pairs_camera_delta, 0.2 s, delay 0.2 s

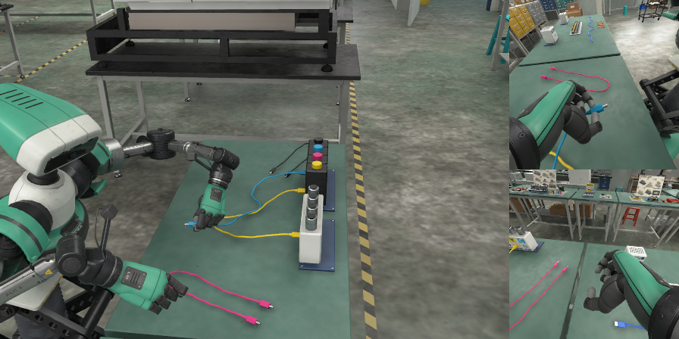R -180 247 1040, 20 49 85, 94 14 -31, 19, tips 17 23 106, 17 71 107, 6 44 74, -10 41 66, -22 39 60. L -175 170 1492, -47 80 37, -12 -47 87, 2, tips 18 -34 106, 18 -57 108, 6 -45 62, -10 -43 55, -22 -42 51. Base. Camera 1754, -3 -88 -48

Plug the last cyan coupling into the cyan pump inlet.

R: position x=+0 y=+0 z=+0 thumb thumb_x=+1 thumb_y=+0 thumb_z=-1 index index_x=+0 index_y=+0 index_z=+0 middle middle_x=+0 middle_y=+0 middle_z=+0 little little_x=+0 little_y=+0 little_z=+0 | L: position x=+17 y=+1 z=-4 rotation rx=+0.1 ry=-15.6 rz=-8.5 grip=-2 thumb thumb_x=+1 thumb_y=-8 thumb_z=-5 index index_x=+1 index_y=+8 index_z=-4 middle middle_x=+0 middle_y=+0 middle_z=+1 ring ring_x=+0 ring_y=+0 ring_z=+0 little little_x=+1 little_y=+1 little_z=+1 | base forward=+0 left=+0 turn_left=+0.0
